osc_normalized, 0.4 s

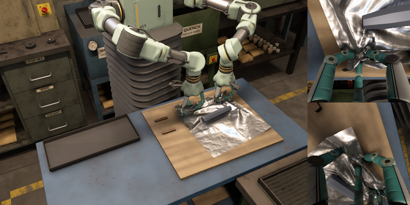R 471 -31 27, 0 0 -100, -33 94 0, 49, tips 0 -51 147, 20 12 146, -20 11 146. L 501 125 27, 0 -1 -100, 33 -94 1, 31, tips 0 29 147, 18 -10 146, -18 -10 146. Camera 1253 -711 921, -65 40 -64, 55 83 -4

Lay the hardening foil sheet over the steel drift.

[0.005, -0.006, 0.000, 0.000, 0.000, -0.001, 0.45, 0.000, 0.103, 0.000, 0.000, 0.000, 0.000, 0.000, 0.000, 0.000, 0.010, -0.005, -0.001, 0.000, 0.000, -0.001, 0.39, 0.000, -0.047, -0.009, 0.000, 0.000, 0.000, 0.000, 0.000, 0.000]
